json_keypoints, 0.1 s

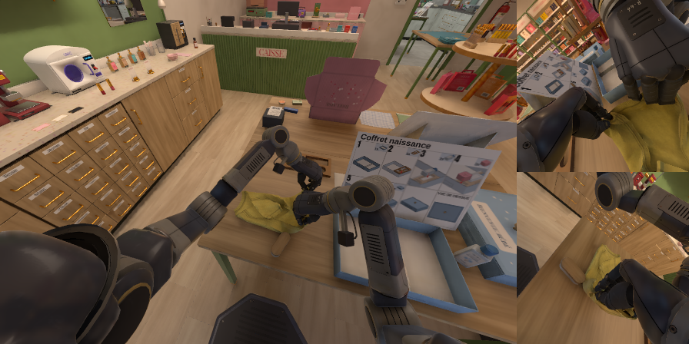R 391 -55 111, 7 -6 -100, 16 99 -5, 0, tips 14 41 125, 22 51 126, 2 49 125, -12 47 122, -28 49 109. L 515 -64 111, -7 -14 -99, 1 99 -14, 0, tips 14 -40 124, 22 -51 126, 2 -48 125, -13 -47 122, -28 -49 109. Base. Head 14 48. Camera 111 19 620, 65 17 -74, 25 -97 0
{"right": {"points": [382.8, -48.2, 230.2, 389.1, -64.9, 111.1, 392.3, -45.1, 110.2], "thumb": [14.2, 40.6, 124.6], "index": [22.5, 51.4, 126.0], "middle": [1.9, 48.5, 125.2], "ring": [-12.3, 46.8, 121.8], "little": [-27.6, 49.0, 109.1]}, "left": {"points": [524.0, -47.3, 229.8, 515.6, -54.4, 109.9, 515.3, -74.2, 112.7], "thumb": [14.4, -39.9, 124.0], "index": [21.9, -50.5, 125.8], "middle": [1.9, -48.2, 125.4], "ring": [-12.6, -47.1, 121.5], "little": [-28.0, -48.9, 109.4]}, "base": [0.0, 0.0, 0.000], "head": [0.251, 0.830]}

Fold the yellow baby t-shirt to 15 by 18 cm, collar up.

{"right": {"points": [385.0, -29.1, 242.7, 390.4, -46.5, 123.7, 393.6, -26.8, 122.6], "thumb": [19.8, 77.8, 103.7], "index": [18.1, 28.2, 114.5], "middle": [4.6, 38.4, 119.3], "ring": [-12.0, 47.4, 121.7], "little": [-27.5, 48.9, 109.1]}, "left": {"points": [526.9, -22.8, 241.4, 517.4, -34.5, 122.0, 517.2, -54.2, 125.6], "thumb": [19.5, -75.4, 105.0], "index": [18.9, -28.7, 115.1], "middle": [4.7, -39.0, 119.6], "little": [-27.9, -48.9, 109.4]}, "base": [-0.2, -0.1, 0.000]}
